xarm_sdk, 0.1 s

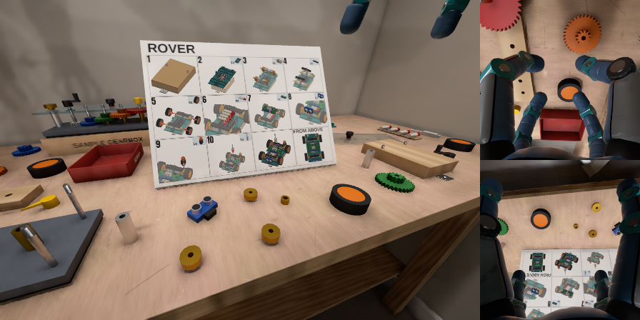R 354 -8 247, 0 0 -100, 0 100 0, 126, tips 0 -73 123, 72 0 123, 0 72 123, -72 0 123. L 106 664 144, 0 1 -100, -10 100 1, 46, tips 0 30 123, 30 0 123, 0 -30 123, -30 0 123. Base. Head 32 27. Camera 155 49 207, 76 47 -45, 53 -85 0
right.set_servo_cartesian([354.3, -7.9, 246.8, -180.0, 0.0, -180.0])
right.set_gripper_position(850)
right.move_thumb(0.0, -72.6, 123.2)
right.move_index(72.4, 0.0, 123.3)
right.move_middle(0.0, 72.4, 123.3)
right.move_ring(-72.4, 0.0, 123.3)
left.set_servo_cartesian([106.0, 663.8, 143.8, 179.6, -0.2, -174.4])
left.set_gripper_position(309)
left.move_thumb(0.0, 29.5, 123.3)
left.move_index(29.7, 0.0, 123.2)
left.move_middle(0.0, -29.7, 123.0)
left.move_ring(-29.5, 0.0, 123.1)
base.move(0.0, 0.0, 0.0)
head.move(32.0, 26.9)

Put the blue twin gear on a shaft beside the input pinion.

right.set_servo_cartesian([354.0, -7.9, 246.9, -180.0, 0.0, -180.0])
left.set_servo_cartesian([107.7, 665.8, 143.2, 179.6, -0.1, -174.4])
left.set_gripper_position(308)
left.move_thumb(0.0, 29.6, 123.3)
left.move_index(29.8, 0.0, 123.2)
left.move_middle(0.0, -29.2, 123.0)
left.move_ring(-29.6, 0.0, 123.1)
base.move(0.6, 0.0, 0.0)
